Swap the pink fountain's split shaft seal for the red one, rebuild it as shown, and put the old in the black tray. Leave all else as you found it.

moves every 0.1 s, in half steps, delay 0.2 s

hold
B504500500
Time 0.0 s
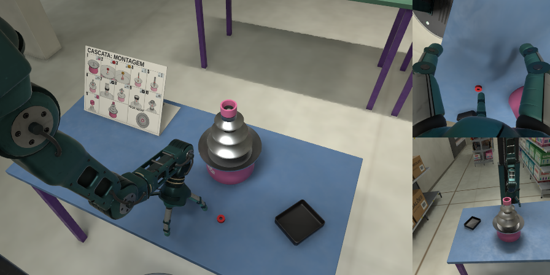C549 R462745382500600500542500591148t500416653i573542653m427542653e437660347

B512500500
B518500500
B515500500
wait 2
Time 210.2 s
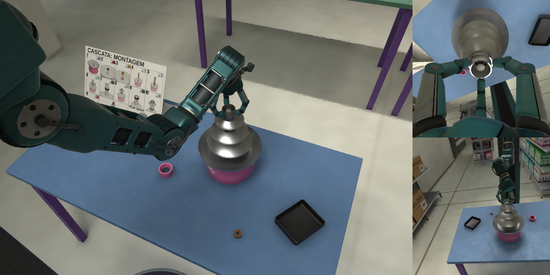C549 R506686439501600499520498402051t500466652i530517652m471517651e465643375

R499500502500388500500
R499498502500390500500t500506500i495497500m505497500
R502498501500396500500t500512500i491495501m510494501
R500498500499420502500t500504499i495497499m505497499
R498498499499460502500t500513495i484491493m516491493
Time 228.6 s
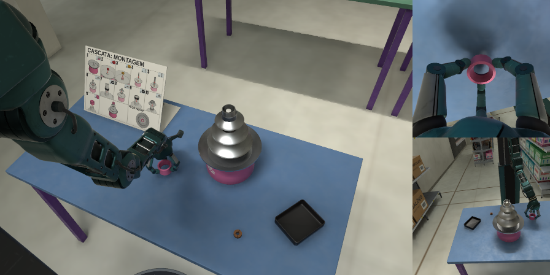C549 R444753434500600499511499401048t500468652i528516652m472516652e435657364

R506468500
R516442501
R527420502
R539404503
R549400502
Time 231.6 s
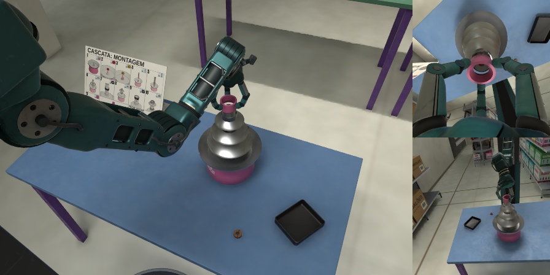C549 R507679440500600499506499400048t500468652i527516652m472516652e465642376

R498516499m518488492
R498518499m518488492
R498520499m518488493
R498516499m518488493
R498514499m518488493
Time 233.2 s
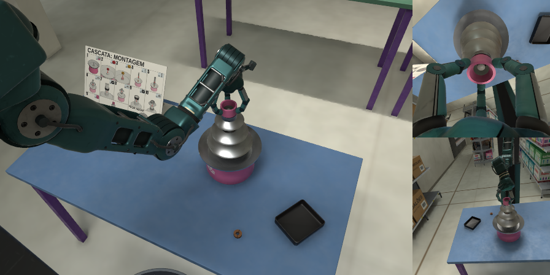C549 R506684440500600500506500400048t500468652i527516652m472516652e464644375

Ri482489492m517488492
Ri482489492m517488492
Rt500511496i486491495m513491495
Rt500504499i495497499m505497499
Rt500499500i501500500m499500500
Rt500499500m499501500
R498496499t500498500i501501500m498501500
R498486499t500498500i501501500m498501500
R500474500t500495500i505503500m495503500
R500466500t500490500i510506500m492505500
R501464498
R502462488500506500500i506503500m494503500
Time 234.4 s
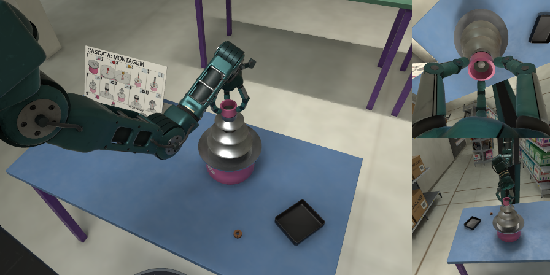C549 R506681440500600499506499400056t500464652i531518652m469518652e465643376

R502462473500510500500
R500470444499516502500
R502482417498520501500t500502500i498499500m502499500
R505510401498522499500t500508500i493496500m507496500
R507540400500522500500t500511500i490494500m510494500
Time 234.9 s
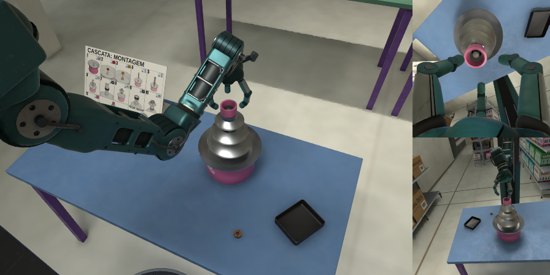C549 R506672434500600500499500400074t500455652i539523652m461522652e465644373

R506564406499520502500t500511500i490494500m510494500
R503576415498520501500t500502500i496498499m503498500
R500584423498518499500t500507498i490494497m510494497
R502590425498516499500t500502500i498499500m502499500
R503592430500514500500t500506499i493496499m506496499
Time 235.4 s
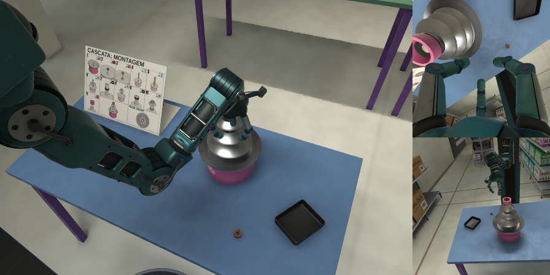C549 R507683408499600500479500402051t500467652i529517652m471517652e457655356

R504592432500514500500t500499502i502501502m498501502
R503592434499516498500t500502500i496497499m504498499
R503594434499516498500t500498501i503502501m497502501
R503594436500514500500
R502594440500514500500
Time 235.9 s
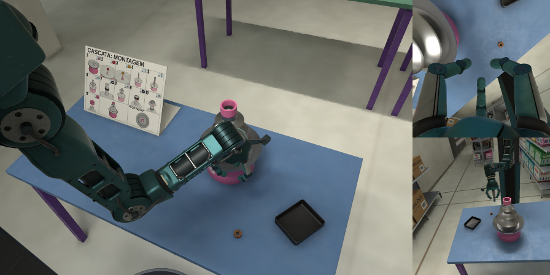C549 R508707389499600499465499406042t500470652i525514652m475514652e444661344

R503598442499514498500
R504598447499514498500
R503592455500516500500
R502582467500514500500
R501558482501510498500
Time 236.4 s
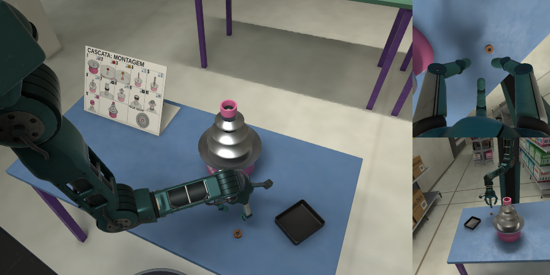C549 R509734373499600499453499412046t500469652i527516652m473516652e439662339

R503538490499506498500
R503528497
R500524500
R500514500
hold
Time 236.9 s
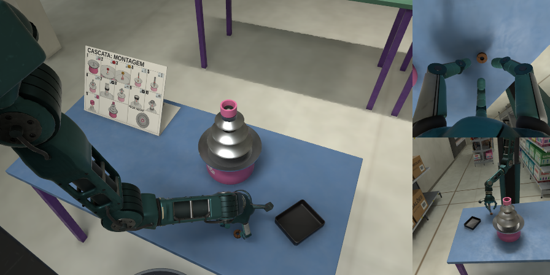C549 R509749368499600499446499416046t500469652i527516652m473516652e443661339

hold
hold
R499512498
R499524496
R503534497
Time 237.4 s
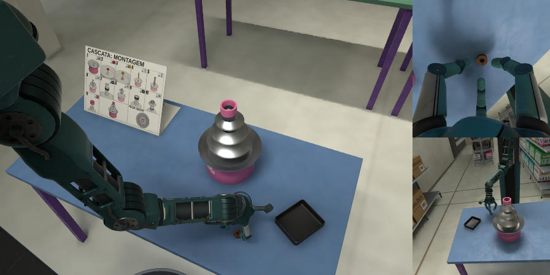C549 R509751368500600499446499416046t500469652i527516652m473516652e444661339

R503538497
R502532499
R500522500
R500512500
hold
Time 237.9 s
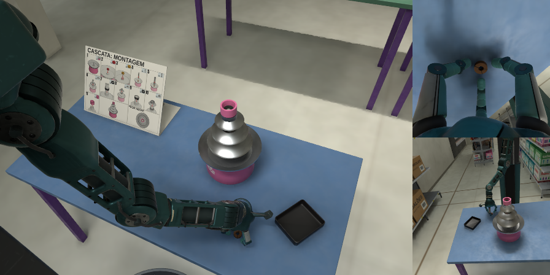C549 R510759367500600499446499416046t500469652i527516652m473516652e450659341

R498502499
Rt500503500i498499500m502499500
Rt500508500i493496500m507496500
Rt500512500i490494500m510494500
Rt500512500i490494500m510494500
Rt500503500i498499500m502499500
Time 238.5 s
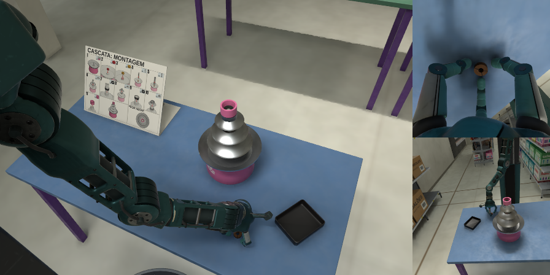C549 R510760367500600499446499416042t500471652i525515652m475515652e452659341

Rt500504498i494497497m505497497
Rt500508496i490494494m511494494
Rt500513494i484491491m516491491
R501498502i486492493m515491493
R501488502t500508497i492495497m510494496
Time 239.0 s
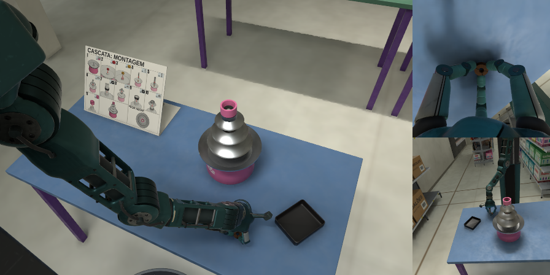C549 R509760367500600499446499416024t500480652i517510651m482510651e452659341

R499478502
R498474499
R498478499
R500486500
hold
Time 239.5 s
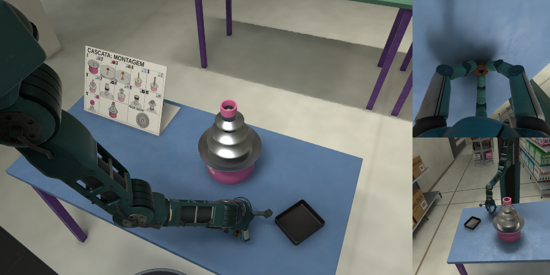C549 R509757368500600499446499416023t500481652i516509651m482510652e448660340

hold
hold
R502488501
R506474502
R514450502
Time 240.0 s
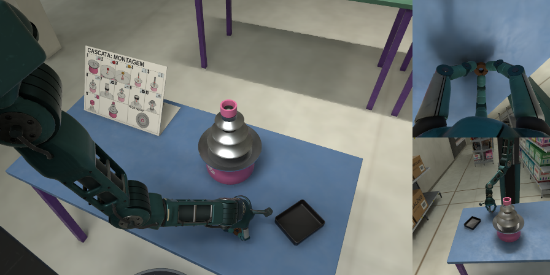C549 R509755368500600499446499416023t500481652i516509651m482510652e447660340

R522430503
R532414505500498500500t500508496i491495495m510493494
R541406510t500510495i489494494m512492493
R547404512t500511495i488493494m514491493
R549406511499498502500t500512495i487492494m514491493
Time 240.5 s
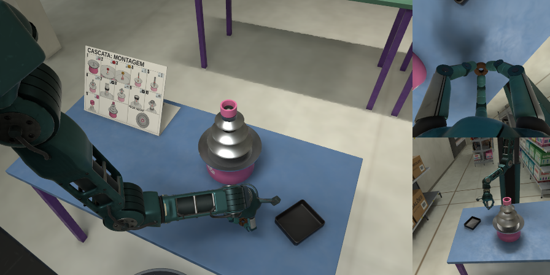C549 R515737369500600499447499415022t500481652i516509651m483510652e444661339

R551406511m514491493
R553406512500498500500m514491493
R554408514t500508497i493495496m509493496
R559410514500498500500m509493496
R563416513499496502500m509493496
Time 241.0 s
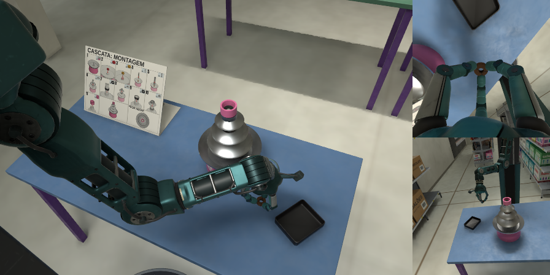C549 R528712372500600499448499415022t500481652i516509652m483510652e454658341

R571424515m509493495
R580440520500498500500m509493495
R585458524500498500500m509493495
R579490522m509493495
R566518516t500509495i491494495m511492494
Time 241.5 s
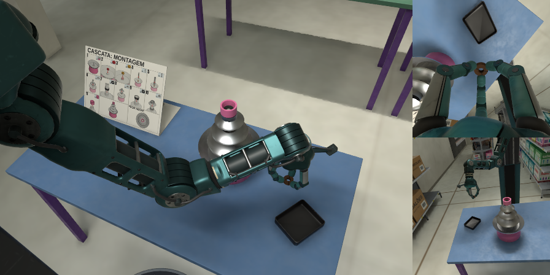C549 R547693376499600499450499413023t500481652i516509651m482510652e474649346

R541530508t500511495i489493494m512491493
R520524504t500512494i488492493m514490492
R504516501m514490492
Rt500508497i493495497m509493496
Rm509493496
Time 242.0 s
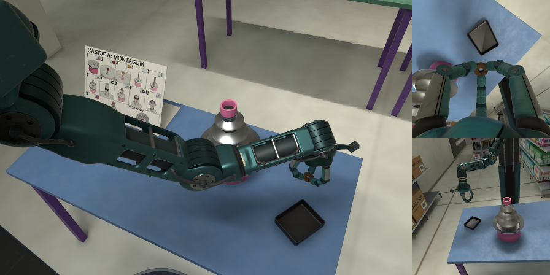C549 R560696379499600499450498413022t500481652i516509651m483510652e487638349

Rm509492496
Rm509492495
R500506500i492495496m509492495
R498516499m509492495e498518499
R498526499m509492495e498532499
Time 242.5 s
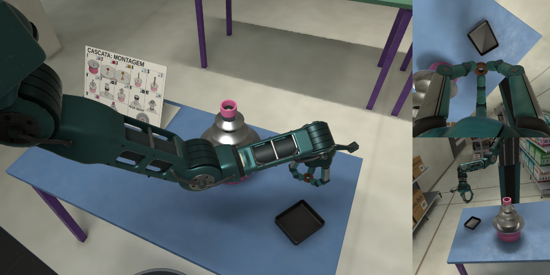C549 R560697379500600499450499413023t500480652i516509652m482510652e487638349

R500536500m509492495e500542500
R502544501i493495496m509492495e500542500
R500554500i493495496m509492495e500544500
R500552500i493495496m509492495e500544500
R500548500i493495496m509492495e500544500
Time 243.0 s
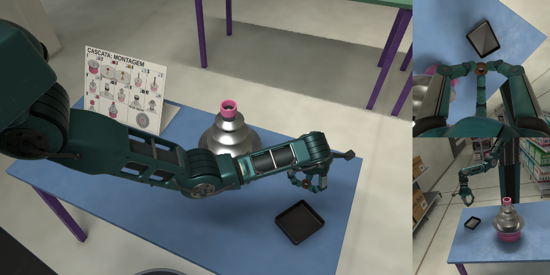C549 R560706379500600499450499413023t500480652i516509651m482510652e487646349

R500544500i493495496m509492495e500544500
R500542500i493495497m509492495e498544499
R500542500i493495497m509492495e498544499
R500544500i493495497m509491495e498544499
R500544500i493495496m509491494e498544499
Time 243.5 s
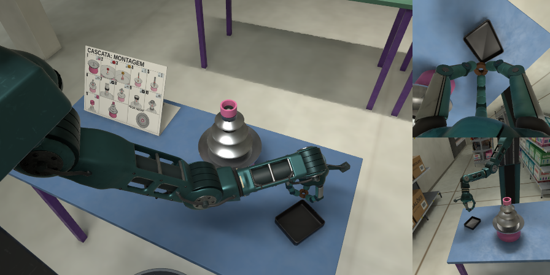C549 R560719379500600499450499413023t500480652i516509651m483510652e487658349

R500544500i493495496m509491495e498544499
R500542500i493495496m508491495e498544499
R500542500i493495497m508492495e500544500
R500544500t500509496i493495497m508491495e500544500
R500544500i493495497m508491495e498544499
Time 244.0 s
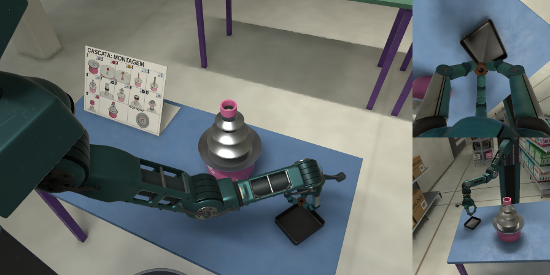C549 R560731379500600499450499413022t500480652i516509651m483510652e487669349

R500542500i493495497m508491495e498544499
R499542502i493495496m508491495e498544499
R498540501i493495496m508491495e498544499
R498532499i493495496m508491495e498542499
R500522500i494495497m508491495e500534500
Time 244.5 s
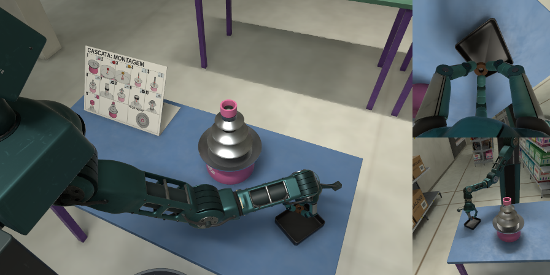C549 R560743379500600499450499413023t500481652i516509651m483510652e487681349

Ri494495497m508491495
R500502500i494495497m508491495
Ri494495497m508491495
Ri494495497m508491495
Ri494495497m508491495
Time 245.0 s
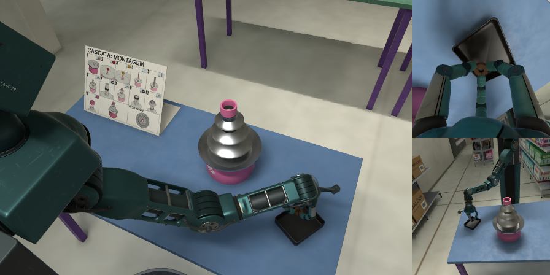C549 R560746379500600499450499413023t500481652i516509651m483510652e487688349

R500502500i494495497m508491495
R501510498i494495497m508491495
R501518496i494495497m508491495
R502530494i494495497m508491495
R502540494i494495497m508491495
R501540496i494495497m508491495
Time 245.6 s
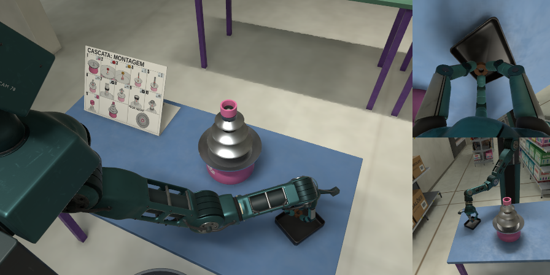C549 R560749378499600499450499413023t500481652i516509651m483510652e487688349

R501536498i494495497m508491495
R500530500i494495497m508491495
R500522500i494495497m508491495
R500512500i494495497m508491495
Ri494495497m508491495
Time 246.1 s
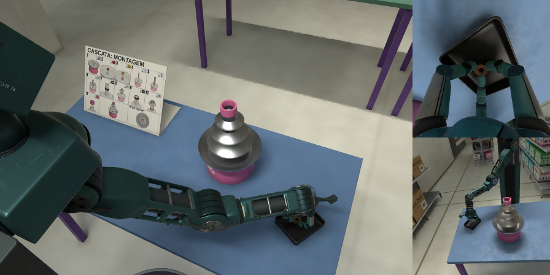C549 R560759378499600499450499413023t500481652i516509651m483510652e489686349

Rt500510495i492494496m510490494
Rt500511495i491493495m511488493
Rt500510496i491493496m511490494
Rt500504499i496497499m504496498
R498502499t500499500i501500500m499500500
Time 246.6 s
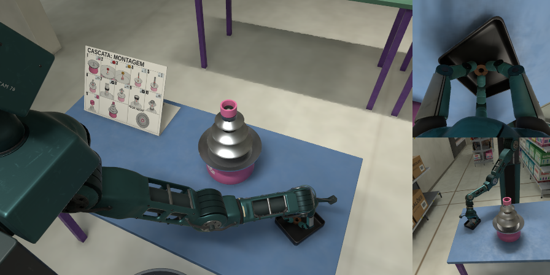C549 R560760378500600499450499413022t500481651i516509651m483510652e489686349

Rt500499500i501501500m499501500
Rt500498500i502501500m499501500
R500494500t500497500i502501500m498501500
R500480500i502501500m498501500
R500464500
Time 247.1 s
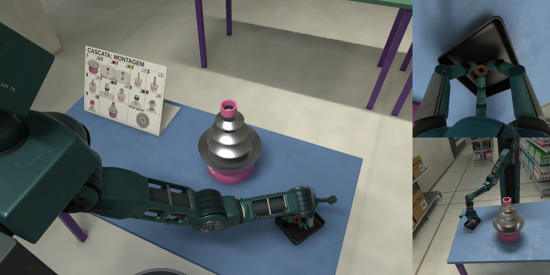C549 R560759378500600499450499413026t500479652i518510652m481511652e489686349

R498452499t500498500i502501500
R492438498t500493500i507504500m494503500
R483426493t500487501i512507501m489506501
R460426486t500483501i516509501m485509501
R437428481t500482500i517510500m483510500
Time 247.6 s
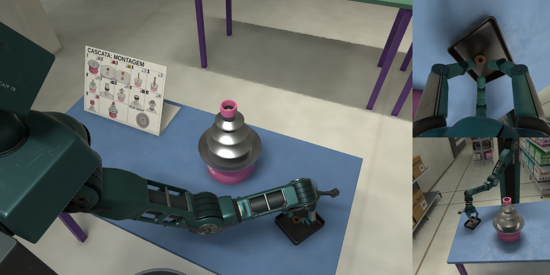C549 R559747377500600499450499413036t500473652i522513652m477513652e486689348

R429436478t500481500i517510500m483510500
R436444478t500482500i517510500m483510500
R453460484t500482500i517510500m483510500
R472476489t500484500i515509500m485509500
R487490496
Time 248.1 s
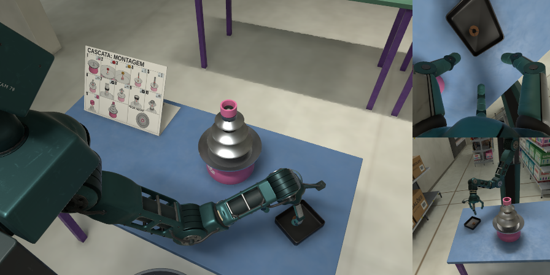C549 R544730372501600499450500413092t500445653i547527653m453527653e476697345

R496498499
hold
hold
hold
hold
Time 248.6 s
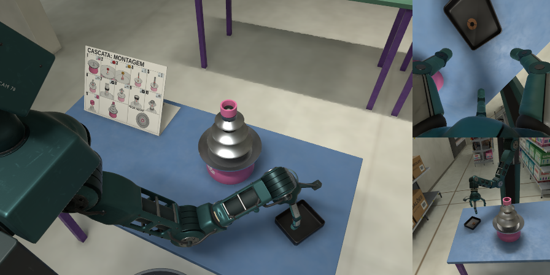C549 R541728371500600499450499413120t500432653i559534653m441534653e474699345

hold
hold
hold
hold
hold
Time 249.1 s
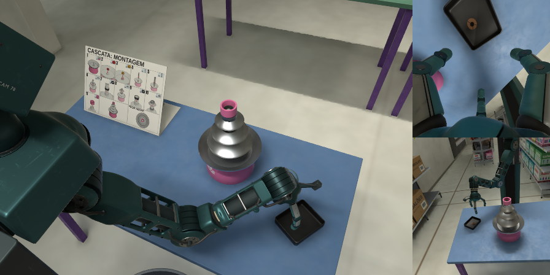C549 R541728371500600499450499413120t500432653i559534653m441534653e474698345

hold
